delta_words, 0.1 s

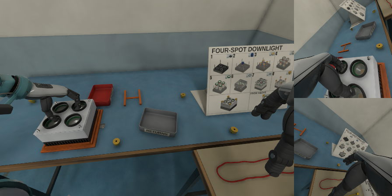R 208 187 116, 0 100 0, 46 0 89, 96, tips 15 -12 123, 21 106 124, 4 106 125. L -296 331 301, 0 100 0, -61 0 -79, 68, tips 15 -5 125, 21 -89 126, 4 -88 126. Base. Camera 438, 0 66 75, 100 0 0

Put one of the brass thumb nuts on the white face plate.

L up 2t500500500i500500500m500500500 B500500500
